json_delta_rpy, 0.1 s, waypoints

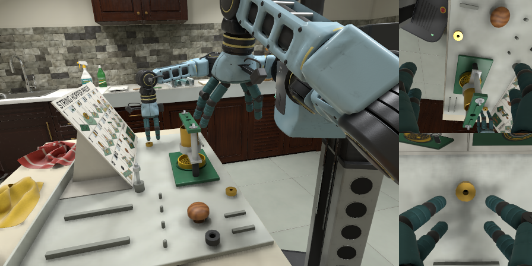R 589 -76 63, 0 0 -100, 39 -92 0, 45, tips 18 -30 131, 19 31 131, -19 32 131, -19 -31 131. L 262 259 242, 14 -21 -97, 85 53 1, 112, tips 18 66 131, 19 -66 131, -19 -67 131, -19 66 131. Base. Camera 229 754 377, 19 -92 -34, -98 -18 -4

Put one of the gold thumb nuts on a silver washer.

{"right": {"position": {"x": 0.1, "y": 0.1, "z": -6.6}, "rotation": {"roll": -0.2, "pitch": 0.0, "yaw": 0.0}, "grip": 0.34, "thumb": {"thumb_x": 0.0, "thumb_y": 2.0, "thumb_z": -1.0}, "index": {"index_x": 0.0, "index_y": -3.0, "index_z": -1.0}, "middle": {"middle_x": 0.0, "middle_y": -3.0, "middle_z": -1.0}, "ring": {"ring_x": 0.0, "ring_y": 4.0, "ring_z": -1.0}}, "left": {"position": {"x": 0.0, "y": 0.1, "z": 0.0}, "rotation": {"roll": -0.3, "pitch": 0.0, "yaw": 0.0}, "thumb": {"thumb_x": 0.0, "thumb_y": -0.1, "thumb_z": 0.0}, "index": {"index_x": 0.0, "index_y": 1.1, "index_z": 0.1}, "middle": {"middle_x": 0.0, "middle_y": 0.1, "middle_z": 0.1}, "ring": {"ring_x": 0.0, "ring_y": -0.1, "ring_z": 0.1}}}
